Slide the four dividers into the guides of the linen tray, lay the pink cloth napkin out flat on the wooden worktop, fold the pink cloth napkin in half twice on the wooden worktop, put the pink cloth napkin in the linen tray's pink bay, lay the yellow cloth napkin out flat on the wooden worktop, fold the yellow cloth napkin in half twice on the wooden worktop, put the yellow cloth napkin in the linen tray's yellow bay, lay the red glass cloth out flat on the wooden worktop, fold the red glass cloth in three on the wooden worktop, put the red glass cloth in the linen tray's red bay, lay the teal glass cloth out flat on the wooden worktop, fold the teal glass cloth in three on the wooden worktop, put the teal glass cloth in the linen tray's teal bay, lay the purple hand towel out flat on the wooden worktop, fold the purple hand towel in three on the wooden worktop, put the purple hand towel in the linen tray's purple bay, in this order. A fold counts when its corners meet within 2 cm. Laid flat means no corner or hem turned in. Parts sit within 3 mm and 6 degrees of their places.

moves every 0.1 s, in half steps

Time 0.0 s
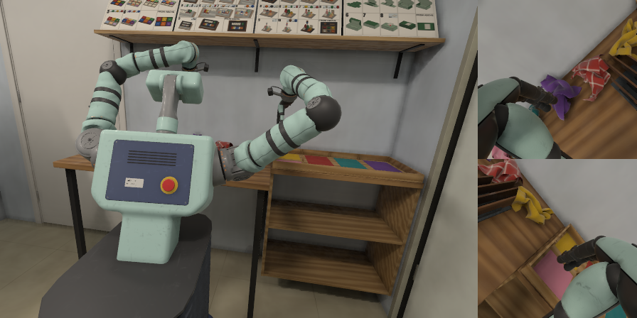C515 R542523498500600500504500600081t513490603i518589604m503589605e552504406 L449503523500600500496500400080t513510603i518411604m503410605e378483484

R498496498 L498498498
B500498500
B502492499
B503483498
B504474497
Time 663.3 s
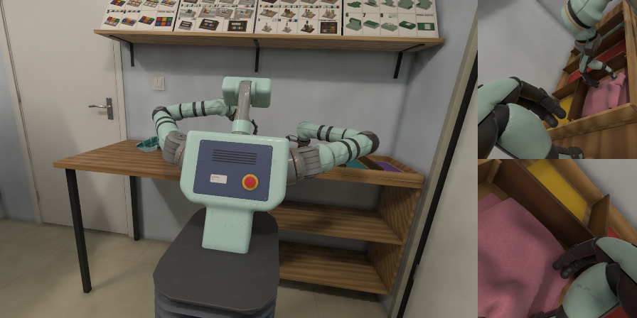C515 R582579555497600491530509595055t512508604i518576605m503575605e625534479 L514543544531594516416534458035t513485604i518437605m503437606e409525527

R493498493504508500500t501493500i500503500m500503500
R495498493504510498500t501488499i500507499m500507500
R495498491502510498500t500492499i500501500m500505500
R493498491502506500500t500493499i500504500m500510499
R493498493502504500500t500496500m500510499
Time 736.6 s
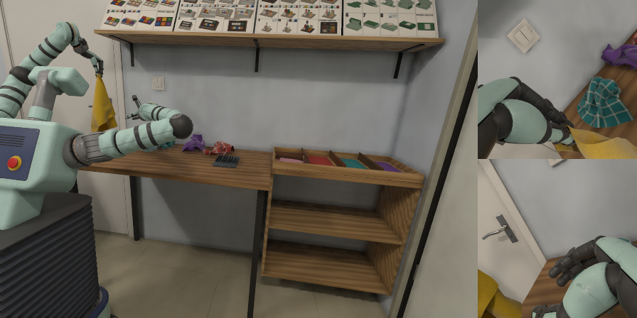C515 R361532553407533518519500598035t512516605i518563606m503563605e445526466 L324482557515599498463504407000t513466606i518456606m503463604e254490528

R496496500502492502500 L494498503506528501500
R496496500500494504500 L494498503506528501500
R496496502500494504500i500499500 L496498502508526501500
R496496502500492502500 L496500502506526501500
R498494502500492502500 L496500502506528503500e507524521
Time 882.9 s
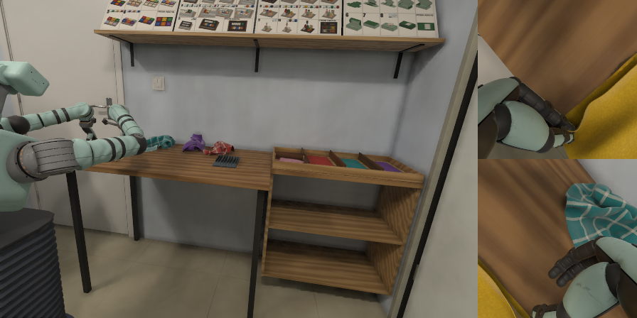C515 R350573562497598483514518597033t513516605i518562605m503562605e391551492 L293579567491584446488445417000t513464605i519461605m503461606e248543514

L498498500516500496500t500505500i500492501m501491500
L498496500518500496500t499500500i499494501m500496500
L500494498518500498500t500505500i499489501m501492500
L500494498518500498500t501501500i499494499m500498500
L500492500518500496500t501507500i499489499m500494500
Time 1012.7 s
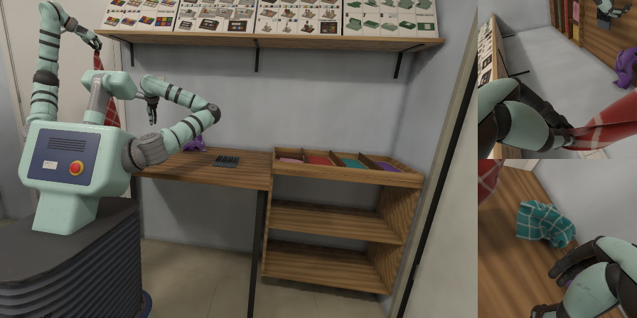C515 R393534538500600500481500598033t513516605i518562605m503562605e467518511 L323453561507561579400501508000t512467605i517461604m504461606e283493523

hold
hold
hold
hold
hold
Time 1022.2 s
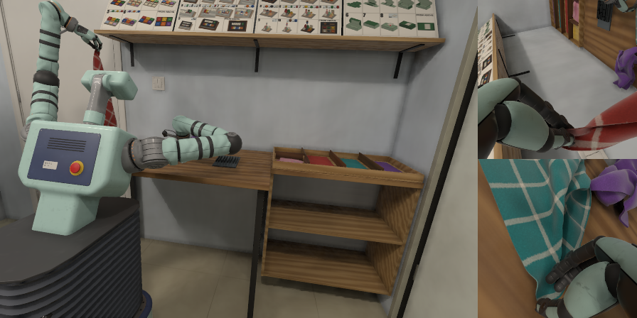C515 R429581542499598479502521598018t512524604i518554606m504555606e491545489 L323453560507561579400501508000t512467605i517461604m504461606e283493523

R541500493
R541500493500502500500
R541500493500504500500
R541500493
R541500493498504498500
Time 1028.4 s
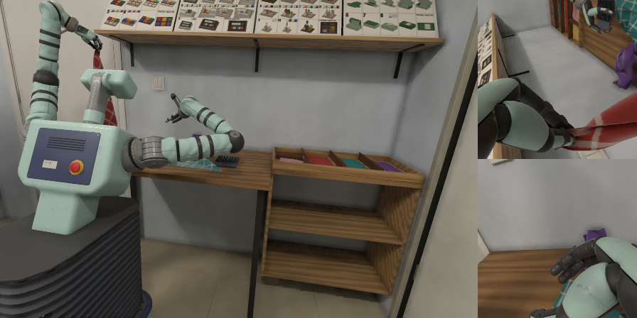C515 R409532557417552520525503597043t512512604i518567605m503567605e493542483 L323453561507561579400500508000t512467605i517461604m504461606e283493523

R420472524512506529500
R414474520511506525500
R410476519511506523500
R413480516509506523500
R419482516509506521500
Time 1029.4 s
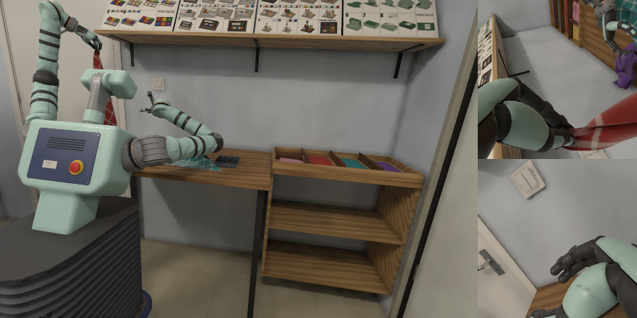C515 R375523565407521530531501595043t512511604i518567605m503568605e471550515 L323453561507561579400501508000t512467605i517461604m504461606e283493523

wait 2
R500498498
R500498500
hold
R502498498
hold
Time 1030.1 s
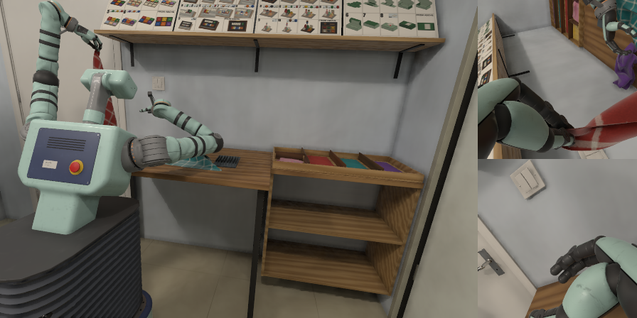C515 R375524566407521530531501595043t512511604i518567605m503568605e471551515 L323453561507561579400501508000t512467605i517461604m504461606e283493523

hold
hold
R497496494502494500500
R495496493502488500500
R495498489500480500500
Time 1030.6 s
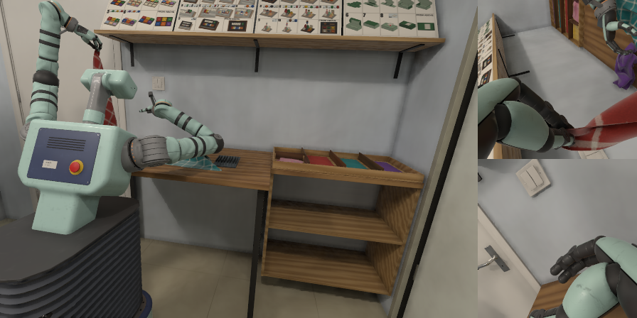C515 R375524564405521524525500597043t512511604i518567605m503568605e471551515 L323453561507561579400501508000t512467605i517461604m504461606e283493523

R494498485500476500500
R492496483500474502500
R490494483500472500500
R490496483502472500500
R490496483502474502500
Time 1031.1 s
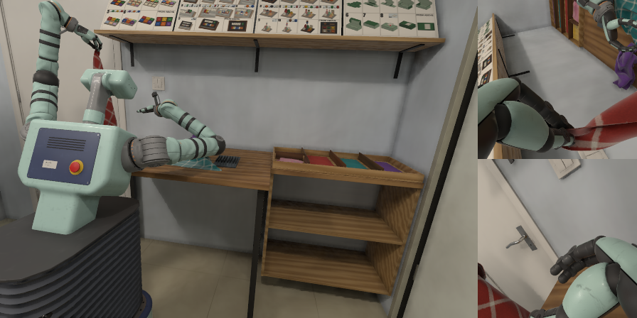C515 R372523560402521502502500600043t512511604i518567605m503568605e473553513 L323453561507561579400501508000t512467605i517461604m504461606e283493523

R492496485500478500500
R495496489500484500500
hold
R498498496500498500500
hold
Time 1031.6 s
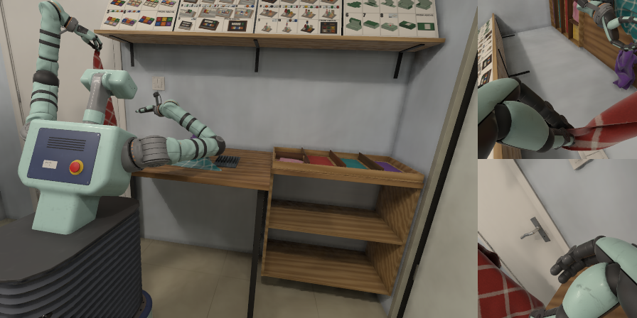C515 R371523558403521491490499600043t512511604i518567605m503568605e473553513 L323453561507561579400501508000t512467605i517461604m504461606e283493523

hold
R491492507500498500500
R482488518t500501500
R475488523500496502500i500499500m500499500
R469486526500494502500m500498500
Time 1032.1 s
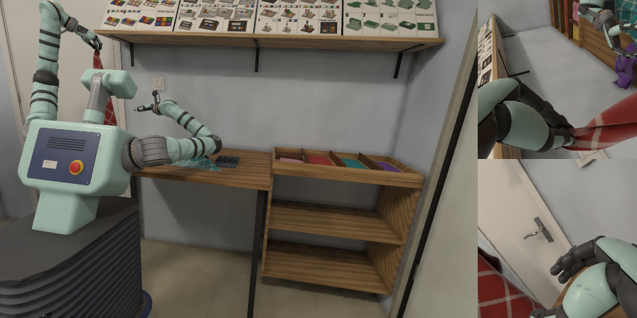C515 R366522562403520487487499599043t513512604i518567605m503567605e469553517 L323453561507561579400500508000t512467605i517461604m504461606e283493523

R465482530500494502500t500505500i500497500
R466480532500496502500t500501500i500498500m500498500
R466482532500496502500t500505500i500497500m500498500
R466484532498496502500t500499500i500500501m501500500
R464482533498496502500t500499500i500499500m500499500
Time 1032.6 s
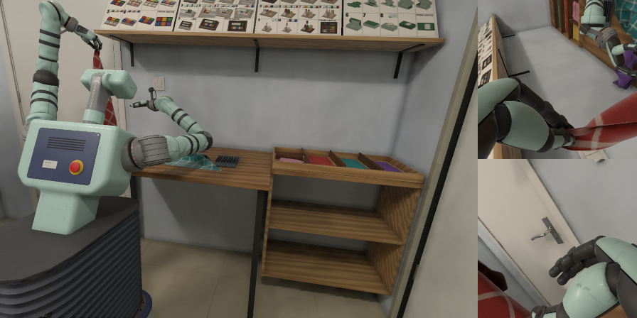C515 R357518572403519482482500598037t513515604i518565606m504565605e457551524 L323453561507561579400500508000t512467605i517461604m504461606e283493523

R464480533500494502500t500499500m499500500
R466482532500494502500m500499500
R465482528500496502500
R462486521500498502500t500505500i500497500m500498500
R461492511500498502500t500501500i500499500
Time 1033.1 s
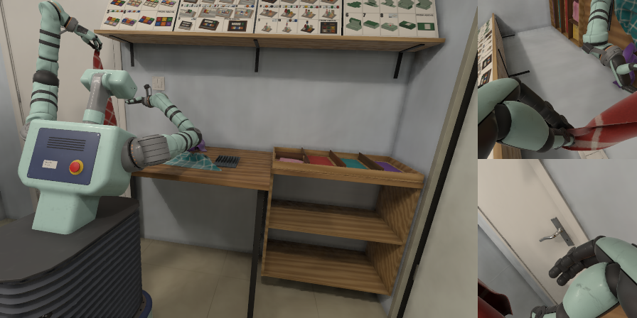C515 R347514580404518477477500597036t513515604i518563605m504564605e444548530 L323453561507561579400501508000t512467605i517461604m504461606e283493523

R458496501t500505500i500497500m500498500
R455500493t501500500i500500501m501500500
R454504487t500499500i500501500m501500500
R458504487m499500500
R464504488m499500500
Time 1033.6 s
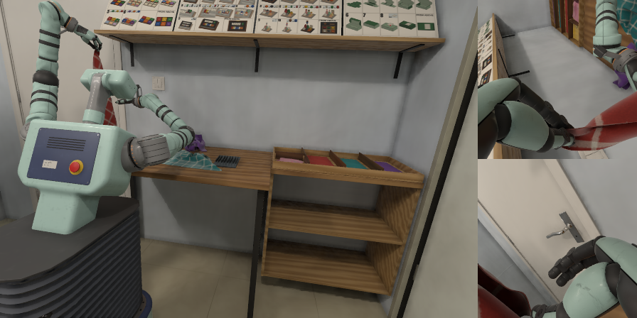C515 R333515578404517476476500597034t513516604i518562605m503563605e435547532 L323453561507561579400501508000t512467605i517461604m504461606e283493523

R473502489
R485500492
hold
hold
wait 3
R503494496
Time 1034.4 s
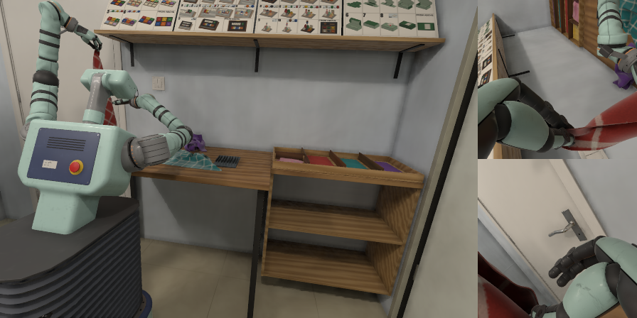C515 R330516578404517477476500597034t513516604i518563605m503563605e432547532 L323453561507561579400501508000t512467605i517461604m504461606e283493523

hold
hold
hold
R497500494t500502500i500499500m500499500
R491500495t500507499i500496499m500498499
R487500495t500502500i500499500m500499500
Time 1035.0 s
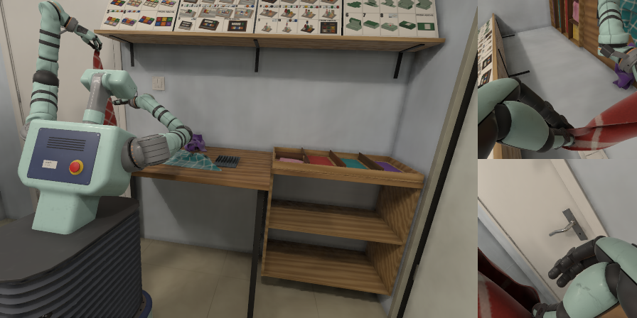C515 R330516577404517477476500597031t513518604i518561605m503562605e432547532 L323453561507561579400501508000t512467605i517461604m504461606e283493523

R485502496t500507499i500496500m500498500
R483502494t500499501i500500501
R483502494t500502500i500499500m500499500
R485504494t501508499i500495499m500497500
R485504494t500501500i500498500m501500500
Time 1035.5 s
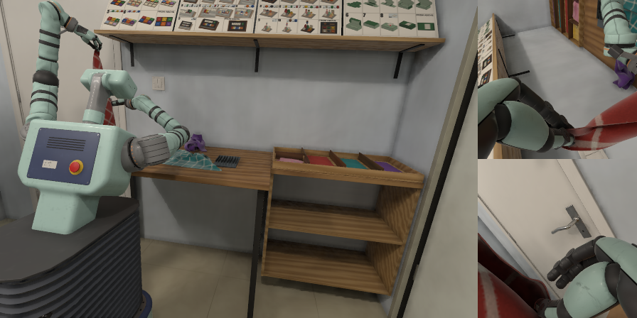C515 R324518577404517477476500597020t513525604i518557605m503559605e429547532 L323453561507561579400501508000t512467605i517461604m504461606e283493523

R483502492t500497500m500499500
R483500492
R487498492i500501500
R491498493
hold
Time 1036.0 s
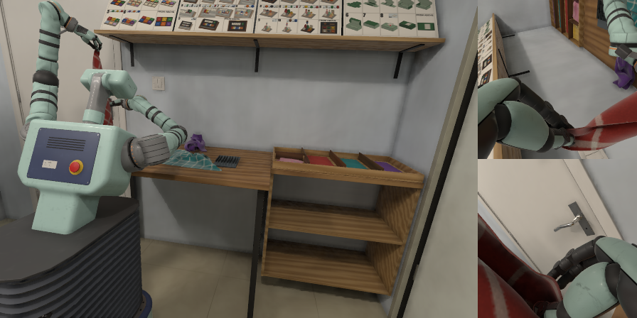C515 R320519576404517477476500597025t513520604i518558605m503559605e425547533 L323453561507561579400501508000t512467605i517461604m504461606e283493523

R499496494
hold
R502496496
hold
hold
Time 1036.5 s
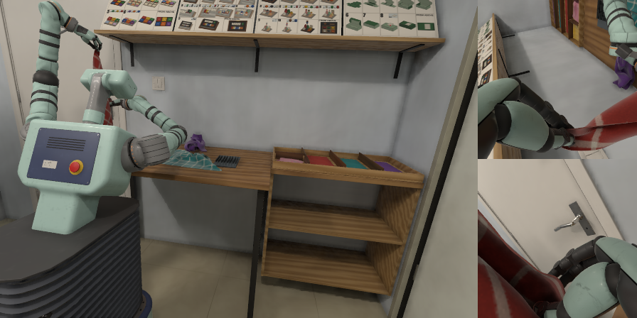C515 R320519576404517477476500597026t513520604i518558605m503559605e425547533 L323453561507561579400501508000t512467605i517461604m504461606e283493523

hold
hold
hold
hold
hold
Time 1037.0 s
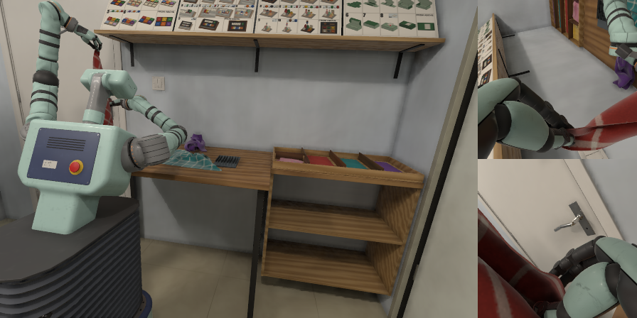C515 R320519576404517477476500597026t513520604i518558605m503559605e425547533 L323453561507561579400501508000t512467605i517461604m504461606e283493523

hold
hold
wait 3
R503498496t500501500i500499500
R505500495t500506499i500496499m500498500
R508502497t500501500i500499500m501500500
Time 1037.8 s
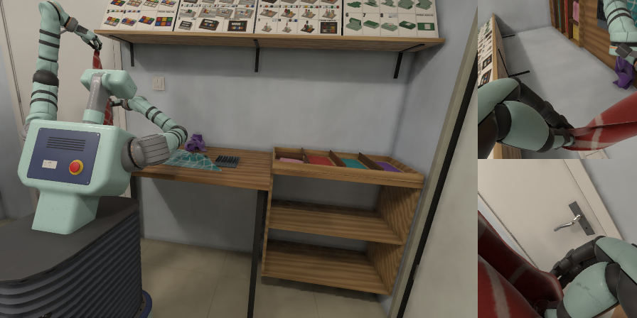C515 R321519575404517477476500597021t513523604i518556605m503558605e426547533 L323453561507561579400501508000t512467605i517461604m504461606e283493523

R508502497t500506499i500496499m500498500
R507502495t500499501i500500501
R507502495t500502500i500499500m500499500
R507502495t501508498i500495499m500497499
R507500495502500500500t500499500i500499500m500501500
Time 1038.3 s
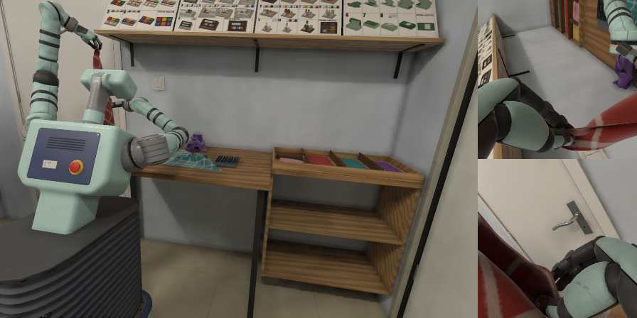C515 R322521575404517477476500597013t513528603i518552604m503555604e427549532 L323453561507561579400501508000t512467605i517461604m504461606e283493523

R506498497t500505499i500496499m500498500
Rt499497502i500502501m500499501
Rt500501500i500499500m500499500
Rt501508498i500494499m500497499
Rt500503500i500496500m500496500
R503498496
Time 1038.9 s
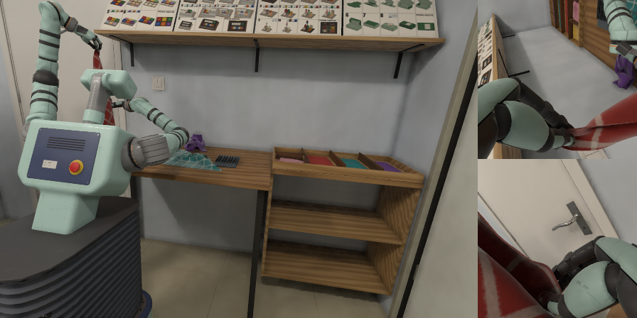C515 R323521575404518477476499597006t514532603i518548604m503553604e428549532 L323453561507561579400501508000t512467605i517461604m504461606e283493523

Ri500500501m500497501
Rt500501500i500499500m500499500
Rt501510497i499493498m500497499
Rt500503500i500497500m500495500
Rt499501501i500497501
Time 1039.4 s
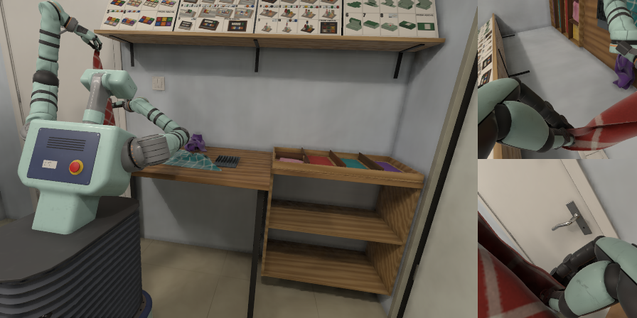C515 R323521575404518477476499597001t513534603i517546605m503548605e428549532 L323453561507561579400501508000t512467605i517461604m504461606e283493523

Rt499501501i500497500m500496500
Rt500503501i500495500m500495500
Rt500505500i500494499m500495500
Rt500506500m500495500
Rt500508499
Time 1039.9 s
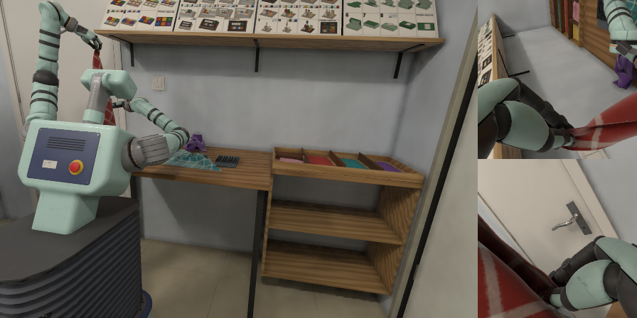C515 R323521575404518477476499597000t513533606i518544606m503541606e428549532 L323453561507561579400501508000t512467605i517461604m504461606e283493523

Rt501513496i499491497m500497498
Rt502522492i498485494m501493497
Rt503526489i497482492m501492496
Ri497483492
hold
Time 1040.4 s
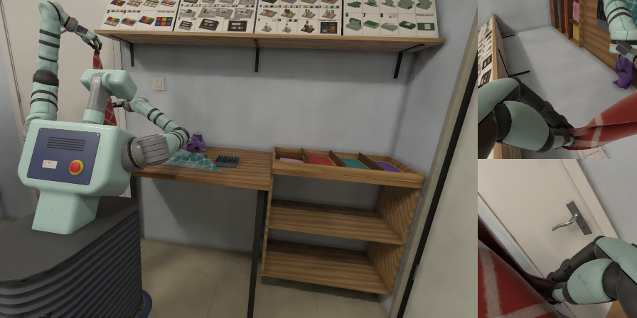C515 R323521575404518477476499597000t513537605i519542605m505537604e428549532 L323453561507561579400501508000t512467605i517461604m504461606e283493523

hold
hold
hold
hold
hold
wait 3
